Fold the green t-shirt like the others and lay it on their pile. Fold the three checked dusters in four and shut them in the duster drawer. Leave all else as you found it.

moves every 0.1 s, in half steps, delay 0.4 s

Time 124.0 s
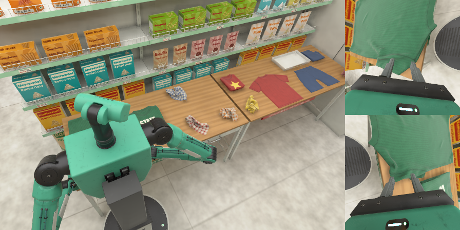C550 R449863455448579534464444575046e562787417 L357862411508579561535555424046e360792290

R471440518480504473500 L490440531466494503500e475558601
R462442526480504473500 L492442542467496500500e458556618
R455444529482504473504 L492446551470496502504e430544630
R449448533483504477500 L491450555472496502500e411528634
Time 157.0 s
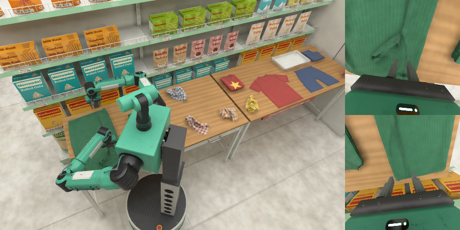C550 R360831542496600506410499457050e447783575 L397861466504600501590496543025e362801378

L460540506500500500500
L447520509
L437506513
L435500513
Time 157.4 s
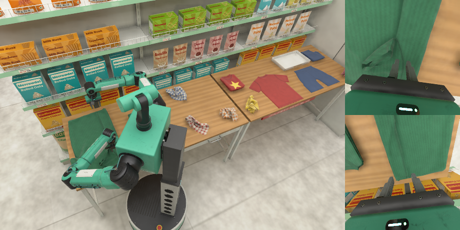C550 R360831542496600506410499457050e447783575 L399875470500600500591500542020e367806383

L434498515
L434500519
L436502519
L436502517500500502505
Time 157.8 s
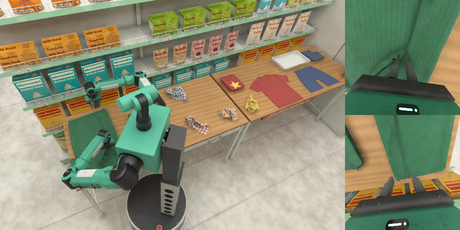C550 R360831542496600506410499457050e447783575 L387880473500600500591500542020e367806384

L438490506
L445472499500500500506
L456454493
L467442486502498502506
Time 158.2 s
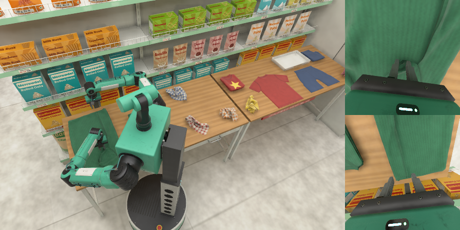C550 R360831542496600506410499457050e447783575 L373880477500600500591500542021e366803386

L478434480
L487434476500500500505
L494436469
L501438463500500500504
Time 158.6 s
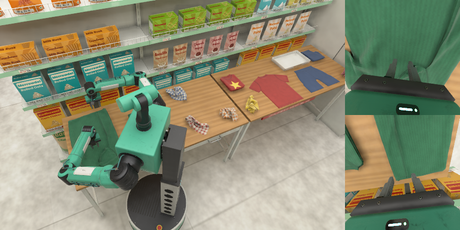C550 R360831542496600506410499457050e447783575 L362874477500600500591500542037e363799387

L506440460500500500500
L512444459500500500503
L515450460
L515458464
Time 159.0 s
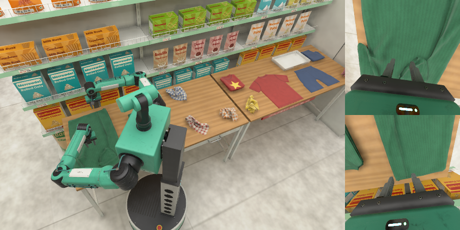C550 R360831542496600506410499457050e447783575 L359860472500600500591500542046e359792380

L513470473
L510480480498500498500
L506488489
L503494495500500500504
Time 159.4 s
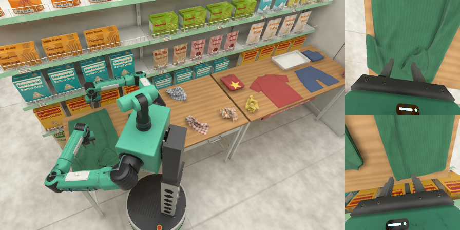C550 R360830542496600506410499457050e447783575 L361849464499600501591500542049e355787371

hold
L502500498500500500497
hold
L502498498
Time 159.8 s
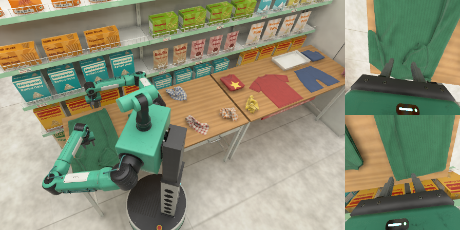C550 R360831542496600506410499457050e447783575 L362845461500600500591500542051e355785367

hold
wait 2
B503502500
B511509501
B522519501
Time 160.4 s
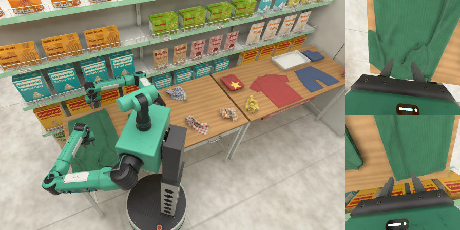C550 R360831542496600506410499457050e447783575 L362845461500600500591500542050e355785367

B532528500
B540535500
B544538501
B544538501
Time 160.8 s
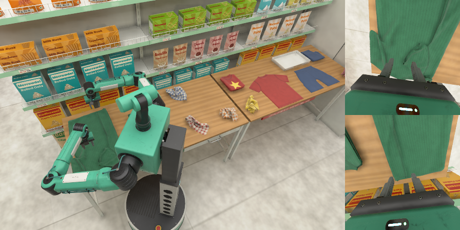C550 R358830541496600505410498457050e445783574 L361845460500600500591500542050e352785366

B540535501
B533529501
B524521501
B513511501
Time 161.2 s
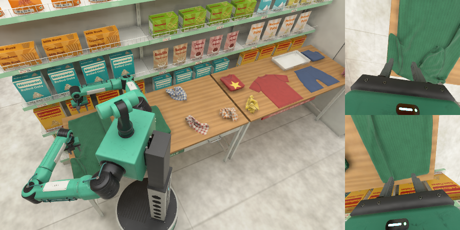C550 R337831531496600506410499457050e425783564 L340845449500600500590500543050e333785356

hold
hold
hold
hold
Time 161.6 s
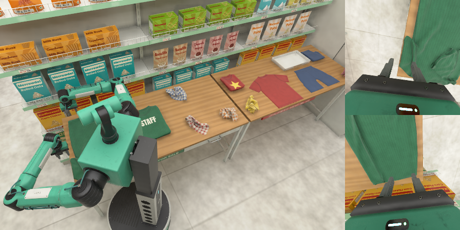C550 R319831521496600506410499457050e408783556 L322845440500600500590500543050e316785348

hold
hold
hold
hold
